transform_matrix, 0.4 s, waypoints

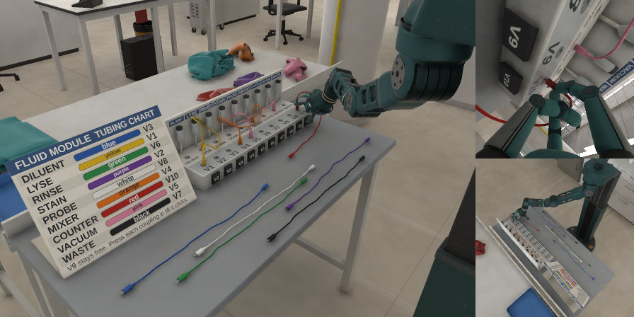R 645 -413 965, 89 -13 -43, 43 -3 90, 15, tips 0 30 107, 9 5 150, -7 4 149. Base. Camera -168 782 1625, 59 -60 -54, -72 -69 0
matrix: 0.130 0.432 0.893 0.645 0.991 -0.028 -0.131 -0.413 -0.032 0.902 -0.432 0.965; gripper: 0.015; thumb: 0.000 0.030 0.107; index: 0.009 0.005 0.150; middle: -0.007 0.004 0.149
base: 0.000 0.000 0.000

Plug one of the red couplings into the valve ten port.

matrix: 0.131 0.442 0.888 0.643 0.991 -0.033 -0.130 -0.411 -0.028 0.897 -0.442 0.952; gripper: 0.001; thumb: 0.000 0.029 0.105; index: 0.001 0.001 0.145; middle: 0.004 -0.001 0.143
